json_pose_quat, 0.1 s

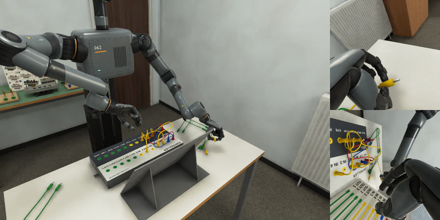R 389 -35 249, 70 24 -67, -33 94 0, 24, tips 17 27 123, 25 67 125, 6 67 125, -13 40 67. L 570 386 73, 21 -13 -97, -55 -84 -1, 1, tips 17 -33 107, 25 -56 108, 6 -44 66, -13 -41 59. Base. Camera 1104 -448 763, -68 57 -46, 63 77 2
{"right": {"position": [0.389, -0.035, 0.249], "rotation": [0.400, -0.152, 0.901, 0.068], "gripper": 0.024, "thumb": [0.017, 0.027, 0.123], "index": [0.025, 0.067, 0.125], "middle": [0.006, 0.067, 0.125], "ring": [-0.013, 0.040, 0.067]}, "left": {"position": [0.570, 0.386, 0.073], "rotation": [0.030, 0.951, -0.283, 0.122], "gripper": 0.001, "thumb": [0.017, -0.033, 0.107], "index": [0.025, -0.056, 0.108], "middle": [0.006, -0.044, 0.066], "ring": [-0.013, -0.041, 0.059]}, "base": [0.000, 0.000, 0.000]}

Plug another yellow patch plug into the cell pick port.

{"right": {"index": [0.026, 0.067, 0.125], "ring": [-0.013, 0.041, 0.067]}, "left": {"position": [0.565, 0.386, 0.088], "rotation": [0.051, 0.932, -0.324, 0.155], "gripper": 0.000, "thumb": [0.018, -0.035, 0.106], "index": [0.025, -0.054, 0.107]}}
